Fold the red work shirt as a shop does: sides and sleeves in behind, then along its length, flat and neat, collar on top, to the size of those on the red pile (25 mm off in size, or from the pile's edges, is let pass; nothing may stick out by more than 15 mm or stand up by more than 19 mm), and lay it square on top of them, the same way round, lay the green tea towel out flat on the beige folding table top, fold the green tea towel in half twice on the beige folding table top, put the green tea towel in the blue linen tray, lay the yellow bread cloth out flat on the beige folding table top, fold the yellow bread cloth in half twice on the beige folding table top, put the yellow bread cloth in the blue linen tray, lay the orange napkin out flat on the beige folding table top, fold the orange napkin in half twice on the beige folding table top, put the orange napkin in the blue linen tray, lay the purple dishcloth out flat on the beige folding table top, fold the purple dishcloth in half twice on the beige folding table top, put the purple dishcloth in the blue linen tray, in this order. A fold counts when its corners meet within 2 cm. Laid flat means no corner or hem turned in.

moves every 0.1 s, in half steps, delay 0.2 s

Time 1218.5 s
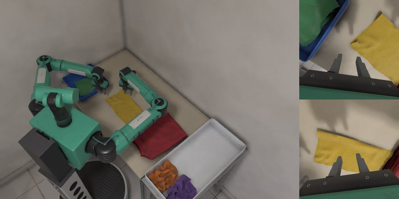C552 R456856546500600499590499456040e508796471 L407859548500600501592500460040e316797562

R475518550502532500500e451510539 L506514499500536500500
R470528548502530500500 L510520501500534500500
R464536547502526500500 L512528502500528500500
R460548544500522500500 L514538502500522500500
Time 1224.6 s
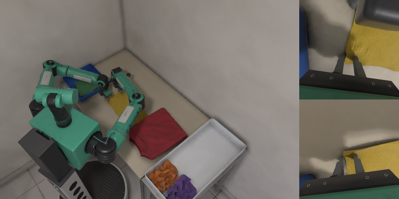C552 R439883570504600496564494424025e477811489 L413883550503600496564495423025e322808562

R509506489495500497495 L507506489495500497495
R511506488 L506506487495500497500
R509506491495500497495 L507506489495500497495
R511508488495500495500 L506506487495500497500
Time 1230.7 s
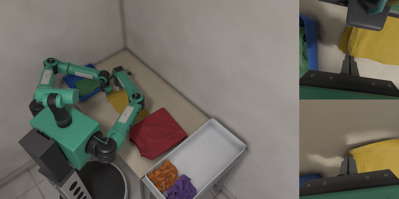C552 R439882574499600500564501423002e476811489 L415875554499600499564500423002e325804563

R504500501 L497514505
L497512505
R502502498 L498508502
L500506500
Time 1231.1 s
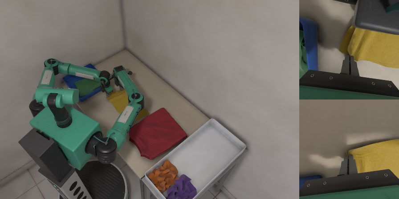C552 R440882575500600500564501423002e476811490 L415878555499600499564500423002e324805563

hold
hold
hold
R500500500 L500500500
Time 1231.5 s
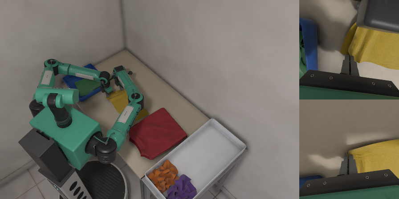C552 R440882575499600500564501423002e476811490 L415879556499600499564500423002e324806563

R498498500 L499502504
R496496501 L497502505
R496494501 L497502505
hold
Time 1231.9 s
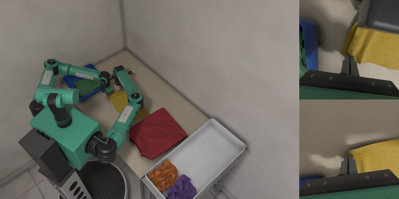C552 R440882576500600500564500423002e475811490 L415880557499600499564500423002e324806563

hold
hold
R502498498500500500515 L499498496500500500515
R502498498500500500510 L500498498500500500510
R499498496
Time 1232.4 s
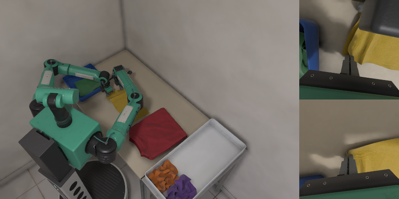C552 R440881576500600500564501423002e474811490 L414880557499600499564500423002e323807563

hold
L501498496
hold
hold
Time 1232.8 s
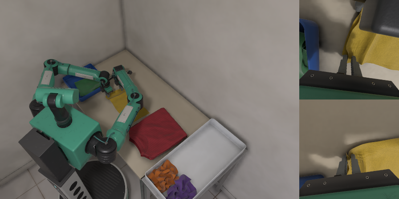C552 R440881576500600500564500423012e474811490 L414880558499600499564500423012e323807563

hold
R500498500 L498498498
R498496502 L496498501
R493496505 L495496505
R491494507500500500505 L493494507500500500503
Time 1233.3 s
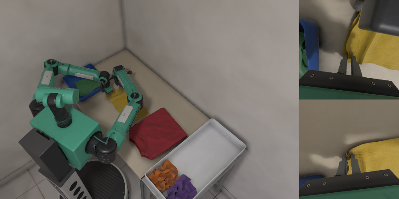C552 R440881576500600500564500423012e474811490 L414880557499600499564500423012e323807563

R491488507 L491490507
R491484505500500500504 L491486505500500500506
R494480503 L492480499
R498478500502500500515 L495478495502500500515
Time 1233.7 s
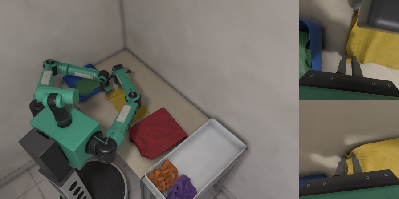C552 R438880578500600500564500423017e470810491 L413880559499600499564500423015e322806562

R501476496 L499478492
R503478494500500500510 L503478492500500500511
R507480491 L505482489
R507482489500500500504 L504484487500500500503
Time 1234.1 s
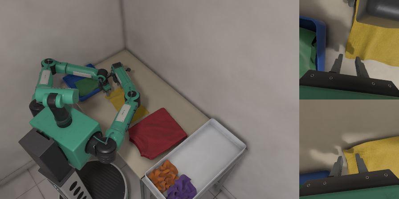C552 R437876579500600501564501423036e470808492 L411876559500600500564500423036e320804562

R507486491 L503488490
R503490494 L503492494
L501496496
hold
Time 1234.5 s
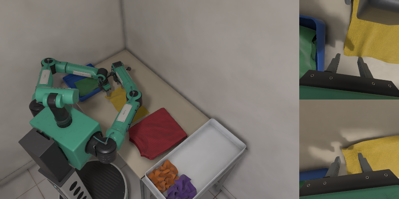C552 R438873578500600500564500423050e473806491 L412873557500600499564500423050e320803562

hold
L500500498500500500503
R502498498 L498506498500500500495
R502498500 L496514501
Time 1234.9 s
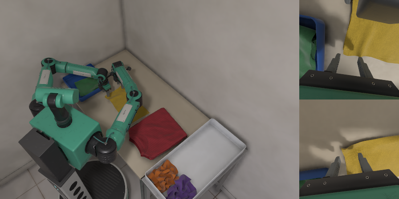C552 R438873578500600500564500423050e473806491 L412872557500600499564500423050e320803563

R500498502 L496522501498500498496
R501498504 L496526499
R503498506 L496528499498500498500
R505498503 L498526498e502508500
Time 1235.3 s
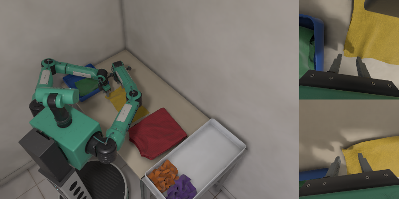C552 R439873579500600500564500423050e472806492 L411877558501600498564498423041e319805562

R505498503 L498524498
L498516498
R502496500 L499510496
R502496500
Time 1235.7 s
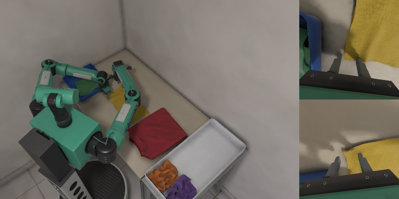C552 R439873580500600500564500423050e470806492 L411882558501600497564497423041e319807562

hold
L500498498
R499498496
hold
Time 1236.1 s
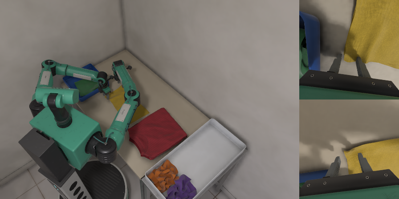C552 R439873581500600500564500423050e470806492 L411883557501600497564497423041e319807562

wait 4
L500500498
L500504498
L500508498
R499498496 L500510498
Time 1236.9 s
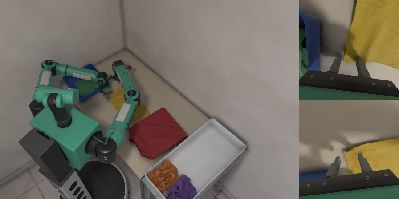C552 R439873580500600500564500423050e470806492 L411883558501600497564497423041e319807562

hold
hold
hold
hold
L500508498
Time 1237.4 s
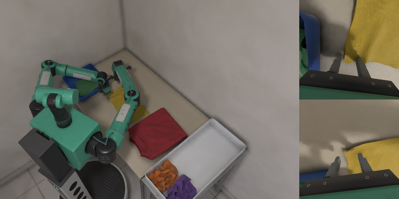C552 R439873580500600500564500423050e470806492 L411883558502600497564497423041e319808562

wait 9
L502508498502500502495
L501508496
L503508494500500502491
L503508494
L503508492498500500495
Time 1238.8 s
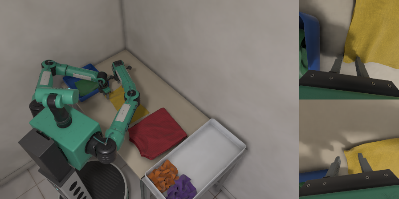C552 R439873580500600500564500423050e470806492 L411883557502600498564497423036e319808562

L503508492
L503510492500500500496
L503508492
L503508492498500500496
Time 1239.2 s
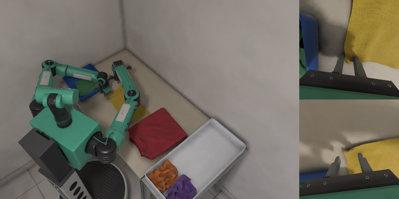C552 R439873580500600500564500423050e470806492 L412883557502600497564496423023e320808562

L505508489
L503508492498500500495
L503508492498500500500
L503510492496500501497
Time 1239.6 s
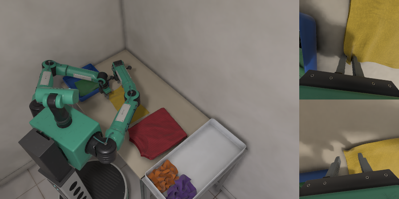C552 R439873580500600500564500423050e470806492 L412883556503600496564495423013e320808562

L505508489496500499500
L505508489495500497497
L503510492495500497500
L501510492496500499500
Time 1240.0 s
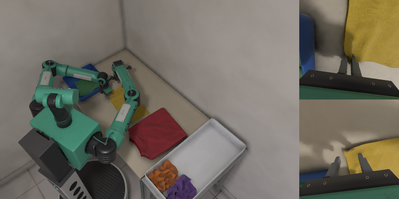C552 R439873580500600500564500423050e470806492 L413883555504600495564493424010e320808562

R501498496 L501508492
hold
hold
L501510494
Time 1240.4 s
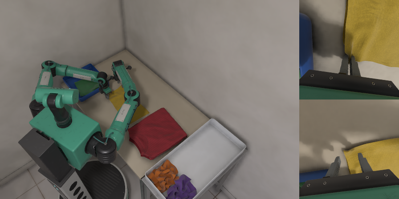C552 R439873580500600500564500423050e470806492 L413883555506600493564491424006e319809562

hold
hold
hold
L501508494
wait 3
L499510494
